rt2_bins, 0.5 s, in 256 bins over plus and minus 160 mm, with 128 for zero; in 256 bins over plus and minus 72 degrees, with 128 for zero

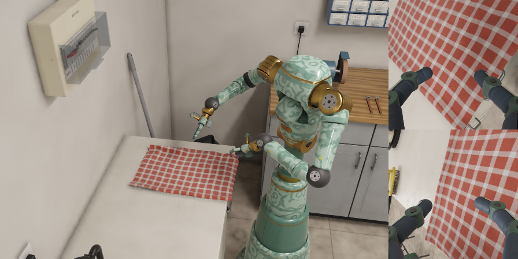R 317 -315 1054, 76 29 -58, -26 -68 -69, 34, tips 0 -22 96, 0 22 97. L 250 -110 1054, 28 -67 -69, -81 22 -54, 33, tips 0 22 97, 0 -22 97. Camera 1179 923 2169, -46 -67 -58, -82 57 -1

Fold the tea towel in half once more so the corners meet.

0 47 178 92 159 126 108 152 128 128 128 128 128 128 155 173 90 134 98 116 151 128 128 128 128 128 128
